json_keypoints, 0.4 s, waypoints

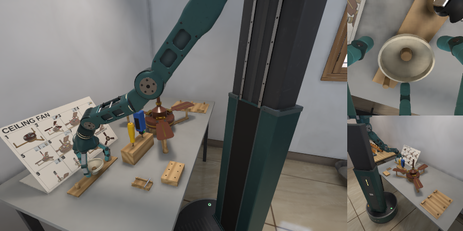R 532 -225 776, 0 0 -100, -77 64 0, 102, tips 0 -59 152, 52 30 152, -51 30 153. Base. Camera 371 418 1249, -30 -86 -41, -94 34 -3
{"arm": {"points": [531.7, -225.0, 895.5, 578.9, -264.3, 775.7, 485.1, -186.2, 775.4], "thumb": [0.0, -59.2, 151.9], "index": [51.6, 29.8, 152.3], "middle": [-51.3, 29.6, 152.5]}, "base": [0.0, 0.0, 0.000]}

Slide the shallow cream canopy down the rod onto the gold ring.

{"arm": {"points": [531.5, -225.1, 895.8, 571.7, -258.5, 776.0, 492.1, -192.2, 775.6], "thumb": [0.0, -47.8, 151.9], "index": [41.9, 24.7, 152.3], "middle": [-42.7, 24.6, 152.5]}, "base": [0.3, 0.0, 0.000]}
